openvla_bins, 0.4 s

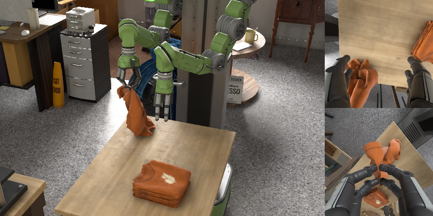R -148 -96 1741, -1 93 37, 89 -15 42, 0, tips 19 -8 144, 18 7 143, -18 9 143, -18 -6 144. L 9 5 1647, -1 86 50, -16 49 -85, 126, tips 18 74 147, 18 -74 147, -18 -74 147, -18 74 147. Base. Camera 1024, 1 -86 -50

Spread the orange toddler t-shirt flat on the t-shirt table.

129 124 124 123 118 124 0 128 128 128 128 128 128 128 128 128 128 128 128 128 128 128 128 128 128 255 128 128 128 128 128 128 128 128 128 128 128 128 128 128 128
